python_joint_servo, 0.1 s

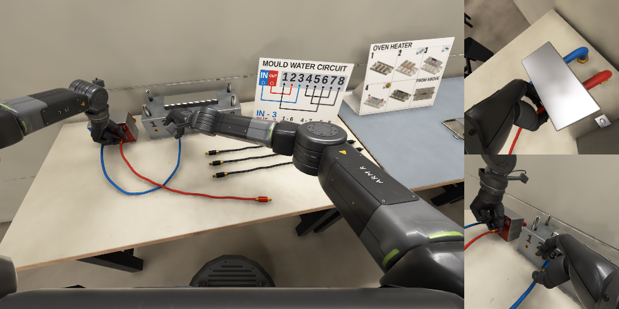R joints 72 -3 -93 58 -137 23 -121, 568 224 90, 10 46 -88, 80 48 34, 34, tips 14 23 125, 24 71 125, 6 72 125, -10 40 66, -21 39 60. L joints 88 47 -110 59 -94 72 -61, 563 443 54, 17 -38 -91, 18 -90 41, 12, tips 13 -33 124, 23 -60 125, 5 -61 125, -10 -43 56, -22 -42 51. Torso joints 365. Base. Head 0 52. Camera 69 3 590, 61 0 -79, 0 -100 0
right.servo_j([1.260, -0.053, -1.619, 1.017, -2.384, 0.397, -2.118])
right.gripper.move(0.034)
right.move_thumb(0.014, 0.023, 0.125)
right.move_index(0.024, 0.071, 0.125)
right.move_middle(0.006, 0.072, 0.125)
right.move_ring(-0.010, 0.040, 0.066)
right.move_little(-0.021, 0.039, 0.060)
left.servo_j([1.540, 0.822, -1.927, 1.033, -1.644, 1.257, -1.060])
left.gripper.move(0.012)
left.move_thumb(0.013, -0.033, 0.124)
left.move_index(0.023, -0.060, 0.125)
left.move_middle(0.005, -0.061, 0.125)
left.move_ring(-0.010, -0.043, 0.056)
left.move_little(-0.022, -0.042, 0.051)
torso.move(0.365)
base.move(0.000, 0.000, 0.000)
head.move(-0.001, 0.909)

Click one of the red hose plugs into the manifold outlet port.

right.servo_j([1.261, -0.055, -1.622, 1.012, -2.378, 0.394, -2.121])
right.move_thumb(0.015, 0.023, 0.125)
right.move_index(0.024, 0.072, 0.126)
right.move_middle(0.006, 0.071, 0.126)
left.servo_j([1.536, 0.804, -1.921, 0.999, -1.639, 1.256, -1.077])
left.gripper.move(0.000)
left.move_thumb(0.017, -0.060, 0.113)
left.move_index(0.021, -0.046, 0.120)
left.move_middle(0.005, -0.048, 0.119)
left.move_ring(-0.010, -0.042, 0.056)
